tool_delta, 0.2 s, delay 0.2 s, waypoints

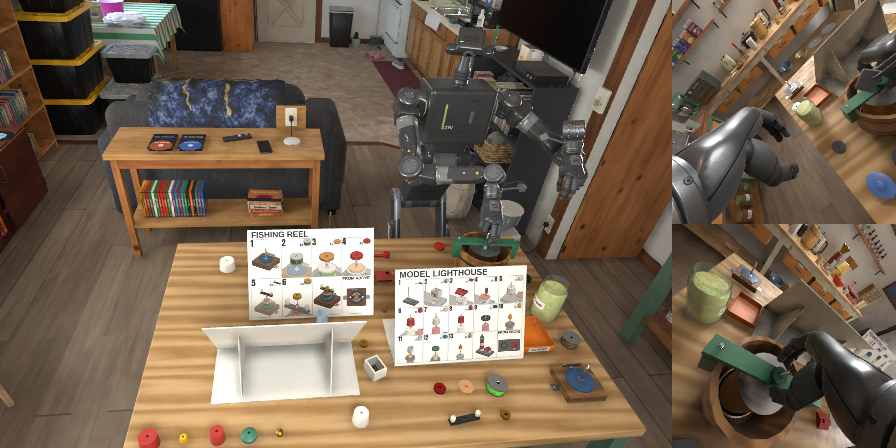R 604 953 1290, -6 100 -6, -7 -6 -100, 41, tips 15 18 124, 24 73 126, 7 74 126, -10 42 57, -22 41 52. L 856 808 1381, 1 100 -6, 8 5 100, 42, tips 15 -18 124, 24 -75 125, 7 -76 125, -10 -40 66, -21 -39 59. Base. Camera 1161, 3 58 81, 100 -6 0

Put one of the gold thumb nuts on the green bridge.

R497505429500500500508t500496500i500505500m500504500r500498508l501498506 L500500500499501500501t500501501i500499500m500500500r500501499l500500500 B500500500
